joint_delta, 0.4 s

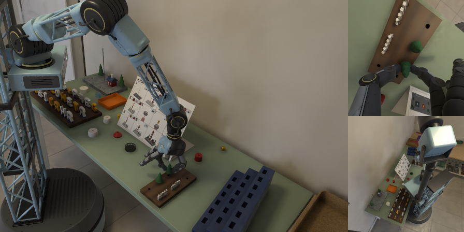R joints 51 61 21 96 -38 32 -156, 608 -394 64, -3 2 -100, -86 50 3, 21, tips 0 -25 175, 30 119 162, 0 19 177, -30 119 162. Torso joints 639. Base. Camera 331 -1312 951, 24 81 -54, 97 -24 8

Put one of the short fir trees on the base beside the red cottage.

R470420494621494455558485t500505499i500487509m500493497r500487509 B500500500
